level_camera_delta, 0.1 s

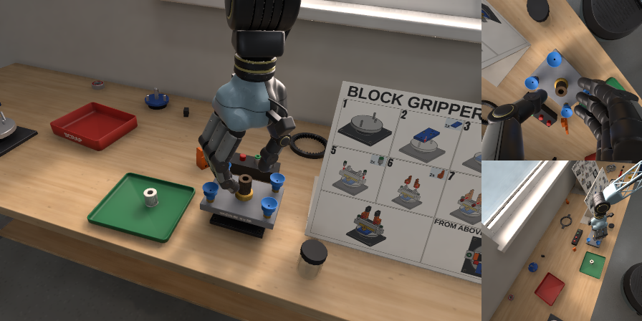R 30 342 426, 0 100 1, -91 0 -42, 54, tips 0 -39 176, 30 37 178, 0 38 178, -30 37 178. Camera 473, 4 61 79, 100 -6 0

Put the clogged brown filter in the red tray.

R501518500500500500490t500506500i500495500m500495500r500495500
